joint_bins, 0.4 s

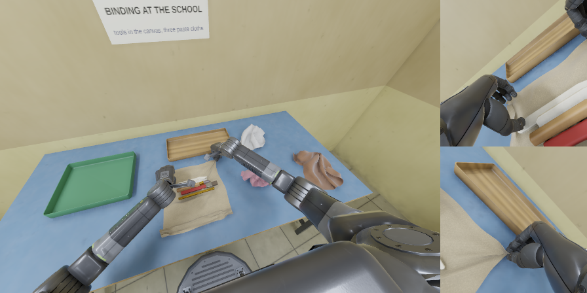R joints 36 23 -44 79 23 -57 26, 570 -144 24, 5 0 -100, 98 21 5, 0, tips 15 42 125, 22 51 126, 4 47 126, -12 47 122, -28 49 109. L joints 26 23 -55 98 -13 -64 63, 504 89 33, 30 1 -95, -95 0 -30, 45, tips 15 -17 124, 21 -77 125, 4 -77 126, -13 -77 122, -27 -79 109. Torso joints 371. Base. Camera 70 -22 664, 66 -19 -73, -27 -96 0

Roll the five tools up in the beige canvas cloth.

128 128 128 128 128 128 128 1 128 128 128 128 128 128 128 128 128 128 128 128 128 128 128 131 126 124 126 128 126 131 121 127 129 128 128 128 128 128 128 128 128 128 128 128 128 128 128 128 128 128
